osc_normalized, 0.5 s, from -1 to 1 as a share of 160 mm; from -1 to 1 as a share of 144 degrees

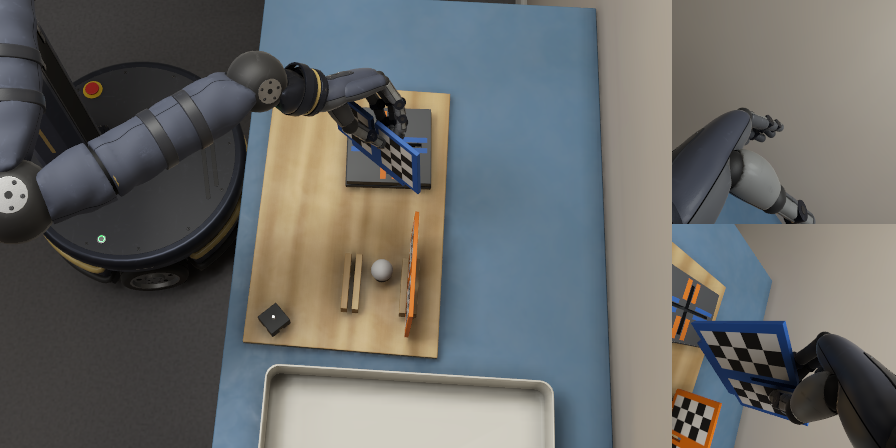R 498 -435 271, 47 -50 -73, 70 72 -4, 2, tips 16 36 124, 21 54 125, 4 52 125, -13 50 122, -28 50 109. L 553 89 355, 46 -88 11, -88 -47 2, 96, tips 15 12 123, 21 -106 124, 4 -106 125, -13 -107 122, -28 -104 102. Camera 369 -984 1375, 4 36 -93, 99 -15 -2

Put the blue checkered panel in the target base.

[0.146, 0.301, -0.110, 0.000, 0.009, 0.144, 1.00, -0.008, -0.008, 0.001, 0.000, 0.000, 0.000, 0.000, 0.000, 0.000, 0.000, 0.000, 0.000, 0.000, 0.000, 0.000, 0.000, 0.000, 0.000, 0.000, 0.000, 0.000, -1.00, 0.000, 0.000, 0.000, 0.000, 0.000, 0.000, 0.000, 0.000, 0.000, 0.000, 0.000, 0.000, 0.000, 0.000, 0.000]
